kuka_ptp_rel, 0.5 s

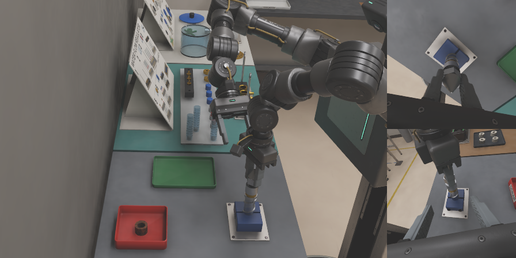R joints 108 42 -105 123 -25 15 -89, 452 -43 1075, -1 81 -59, 100 2 0, 70. L joints 134 5 -128 114 -43 28 -151, 450 78 1025, 0 0 -100, 22 -98 0, 30. Torso joints 703. Camera 949 1050 1900, -26 -79 -56, -96 28 5

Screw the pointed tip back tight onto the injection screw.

R: PTP_REL {A1 0.03, A2 0.01, A3 0.01, A4 0.12, A5 -0.01, A6 -0.10, A7 0.05}
L: PTP_REL {A1 0.05, A2 0.00, A3 0.00, A4 0.16, A5 0.06, A6 -0.10, A7 -1.82}
L: GRIP(42.5)
